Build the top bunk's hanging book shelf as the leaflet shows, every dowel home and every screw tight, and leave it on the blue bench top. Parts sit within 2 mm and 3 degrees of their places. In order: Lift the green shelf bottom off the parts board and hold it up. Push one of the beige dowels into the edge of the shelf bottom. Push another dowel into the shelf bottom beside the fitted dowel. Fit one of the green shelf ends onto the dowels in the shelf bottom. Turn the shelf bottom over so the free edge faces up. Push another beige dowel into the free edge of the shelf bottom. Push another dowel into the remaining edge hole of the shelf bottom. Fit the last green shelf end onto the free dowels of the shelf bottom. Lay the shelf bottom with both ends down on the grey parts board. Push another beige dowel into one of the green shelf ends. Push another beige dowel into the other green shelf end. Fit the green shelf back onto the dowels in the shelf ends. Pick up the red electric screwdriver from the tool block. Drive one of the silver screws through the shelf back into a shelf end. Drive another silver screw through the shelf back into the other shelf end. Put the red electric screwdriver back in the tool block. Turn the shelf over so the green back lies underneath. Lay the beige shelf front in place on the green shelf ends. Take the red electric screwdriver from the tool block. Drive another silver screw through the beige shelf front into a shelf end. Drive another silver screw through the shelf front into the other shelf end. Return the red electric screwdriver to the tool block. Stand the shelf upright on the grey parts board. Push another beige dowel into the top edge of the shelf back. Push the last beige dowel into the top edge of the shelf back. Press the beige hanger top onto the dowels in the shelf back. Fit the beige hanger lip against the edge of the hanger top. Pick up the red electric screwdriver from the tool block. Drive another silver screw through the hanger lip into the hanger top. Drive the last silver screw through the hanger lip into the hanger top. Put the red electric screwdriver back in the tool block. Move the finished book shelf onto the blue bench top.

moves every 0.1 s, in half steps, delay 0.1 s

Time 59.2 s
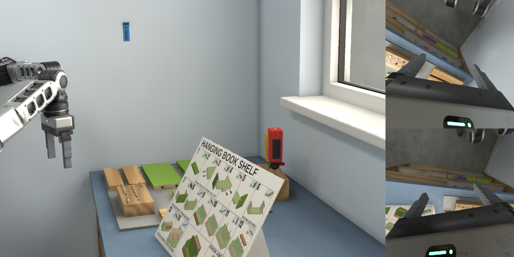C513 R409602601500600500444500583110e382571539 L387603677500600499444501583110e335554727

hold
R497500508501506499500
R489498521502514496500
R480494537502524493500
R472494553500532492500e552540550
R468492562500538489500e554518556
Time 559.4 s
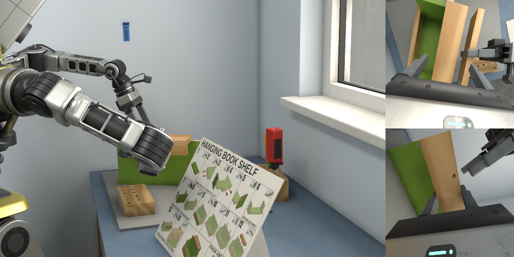C513 R464613687495500600500400500049e475585567 L458601696542591494485500401100e365542716

hold
R500500500
hold
hold
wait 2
R501500507500502500500
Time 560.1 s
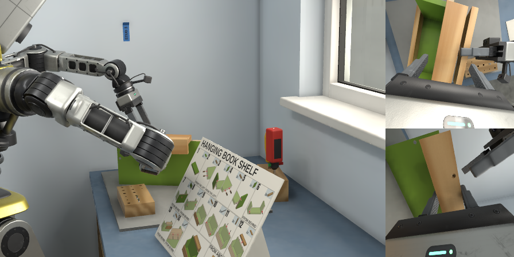C513 R465613689495500600500400500049e475585568 L458601696542591494485500401100e365542716

R502500511 L500502500
R502502511499502501500 L507516499
R502504509 L516532496
R501506504 L520542495
R500506503 L521546497
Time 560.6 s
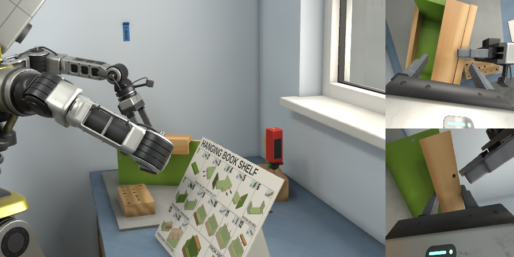C513 R465614691496500600500400500049e474587570 L460607695542591494484500401100e368546714

L521546497
L521544497
L517534498
L513524499
L507514499
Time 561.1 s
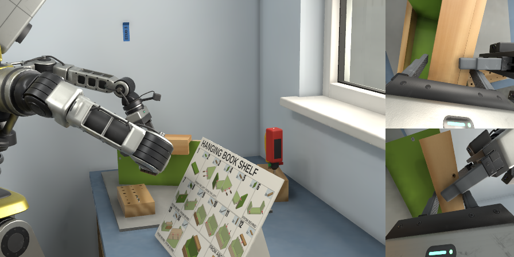C513 R465614691497500600500400500049e474587570 L465617694542591494485500401100e373552710

hold
hold
L499500501500502500460
L499500501500500500460
L500500500500500500460
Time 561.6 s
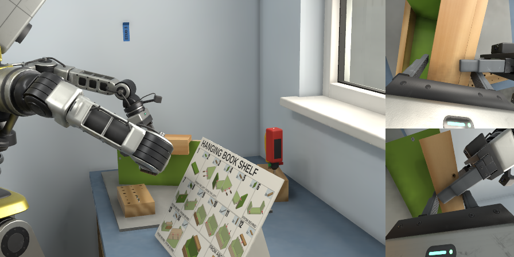C513 R465614691497500600500400500049e474587570 L465617695542591493484500401081e373553710

L500500500500500500460
L500500500500500500460
R500504500497500500500 L500500500500500500460
hold
hold
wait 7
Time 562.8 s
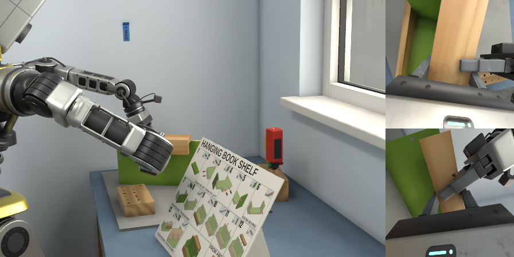C513 R465614691497499600500400499049e474587570 L465617695542591494484500401076e373553710

hold
hold
hold
hold
hold
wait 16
